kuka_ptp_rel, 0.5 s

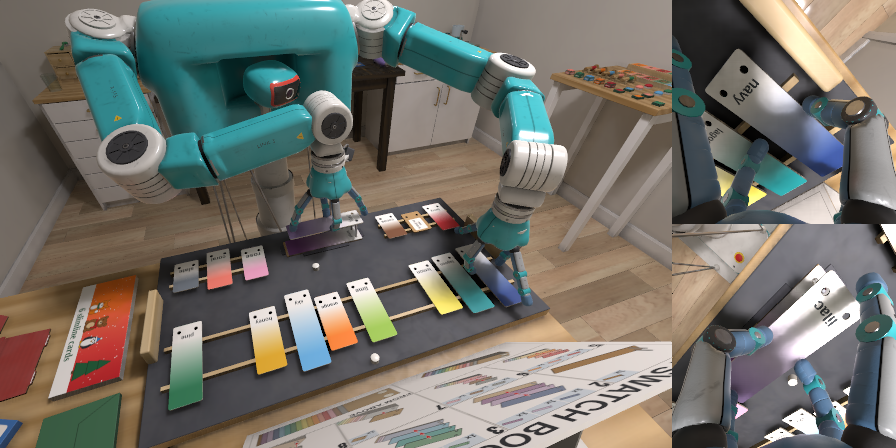R joints 71 5 -64 89 67 -101 91, 347 72 79, 0 0 -100, 100 1 0, 30, tips 0 -22 123, 76 0 122, 0 22 123, -76 0 121. L joints 60 53 -60 79 -102 85 126, 529 326 43, 0 0 -100, 0 100 0, 45, tips 0 29 123, 92 0 112, 0 -29 123, -97 0 108. Torso joints 480. Base. Camera 825 -70 495, -72 23 -65, 31 95 -1

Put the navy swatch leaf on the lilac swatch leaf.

R: PTP_REL {A1 -1.23, A2 -0.14, A3 -1.24, A4 -0.61, A5 -1.22, A6 1.31, A7 -0.53}
R: GRIP(15.9)
L: PTP_REL {A1 -0.17, A2 -0.11, A3 -0.11, A4 -0.15, A5 -0.13, A6 -0.26, A7 -0.07}
L: GRIP(45.8)
